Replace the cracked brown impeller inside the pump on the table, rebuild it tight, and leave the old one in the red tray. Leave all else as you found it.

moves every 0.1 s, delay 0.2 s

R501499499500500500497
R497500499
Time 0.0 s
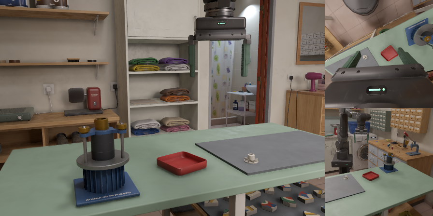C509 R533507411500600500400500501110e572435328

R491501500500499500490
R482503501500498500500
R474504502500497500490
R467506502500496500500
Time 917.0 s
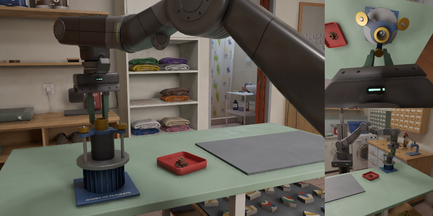C509 R457538429500600501411501454025e519477359

R501499499500538500500
R502499499500539500500
R502499499501539501500
R501499499501539500500
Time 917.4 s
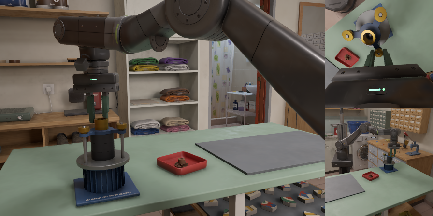C509 R458538429501600500401501512025e518478360

R501499499500538500500
R501499499500538500500
R501499499500539500500
R501499498500539500500
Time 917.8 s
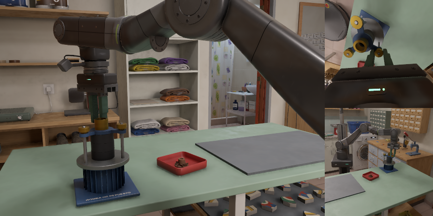C509 R458538429501600500430501572025e518478360

R501499498501538501500
R501499499501538500500
R501498499500531500500
R501498499500516500496
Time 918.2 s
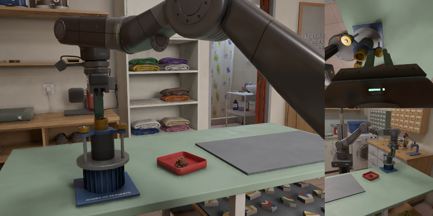C509 R458538429501600500475500597024e519477359

hold
hold
hold
hold
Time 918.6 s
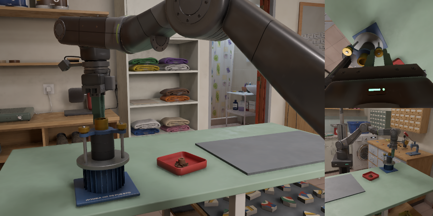C509 R458538429501600500504500600024e519478360

hold
R501499499500500500516
hold
hold
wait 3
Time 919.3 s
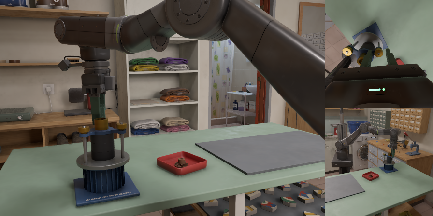C509 R458538429501600500504500600040e519478360

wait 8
R501499499500494500500
R501499499500482500500
R501499499500473500500
R501499498500470500500
R501498498500470500500
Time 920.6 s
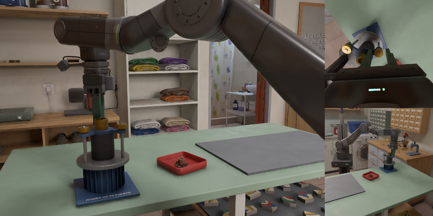C509 R458538429501600500491500600040e518478360

R501498499500471500500
R501499499500471500500
R501499499500470500500
R501499499500470501500
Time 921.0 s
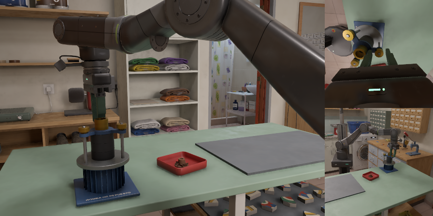C509 R458538429501600500448501585040e518478359

R501499499500470501500
R501499499500470500500
R501499499500470500500
R501499499500470500500
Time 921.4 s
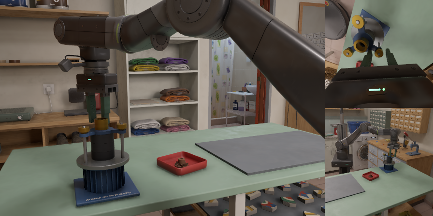C509 R458538429500600501412500548040e519477359

R501498499500470500500
R501498499500471500500
R501499499500471500500
R501499499500470500500
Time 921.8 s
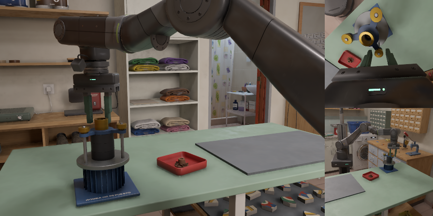C509 R457538429500600501400500509040e519477359

R501499499500470500500
R501499499500470500500
R501499499500470500500
R502499499501470500500
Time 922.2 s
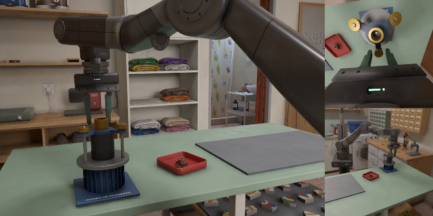C509 R457538429500600501409500458040e519477359

R502499498501470500500
R501498498500471500500
R500499499500471500500
R500499500500470500500
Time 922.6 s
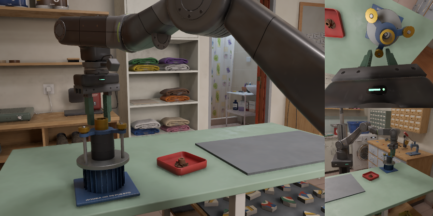C509 R457538429500600501438501422040e519476359

R501498499500470500500
R501499499500470500500
R501499499500476500500
R501499499500488500500
